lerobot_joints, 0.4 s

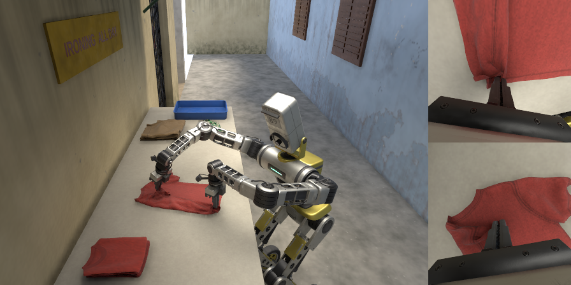R joints 115 44 -124 73 -88 81 94, 557 -389 37, 13 -32 -94, -93 -37 0, 3. L joints 102 -6 -93 81 -77 88 21, 378 -112 29, 0 1 -100, -90 -43 0, 2. Torso joints 232. Base. Camera 979 819 923, -48 -75 -45, -84 54 -1
{"right_j1.pos": 115.2, "right_j2.pos": 43.5, "right_j3.pos": -124.1, "right_j4.pos": 73.3, "right_j5.pos": -88.1, "right_j6.pos": 81.5, "right_j7.pos": 94.2, "right_grip.pos": 3, "left_j1.pos": 102.2, "left_j2.pos": -5.7, "left_j3.pos": -93.5, "left_j4.pos": 80.8, "left_j5.pos": -77.2, "left_j6.pos": 87.7, "left_j7.pos": 21.2, "left_grip.pos": 2, "t1.pos": 232.1, "forward.pos": 0.0, "left.pos": 0.0, "turn_left.pos": 0.0}

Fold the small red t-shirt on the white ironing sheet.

{"right_j1.pos": 115.7, "right_j2.pos": 44.4, "right_j3.pos": -124.6, "right_j4.pos": 76.3, "right_j5.pos": -88.4, "right_j6.pos": 82.6, "right_j7.pos": 100.5, "right_grip.pos": 5, "left_j1.pos": 102.0, "left_j2.pos": -5.8, "left_j3.pos": -93.7, "left_j4.pos": 81.5, "left_j5.pos": -77.5, "left_j6.pos": 87.3, "left_j7.pos": 21.9, "left_grip.pos": 0, "t1.pos": 232.1, "forward.pos": 0.0, "left.pos": 0.0, "turn_left.pos": 0.0}
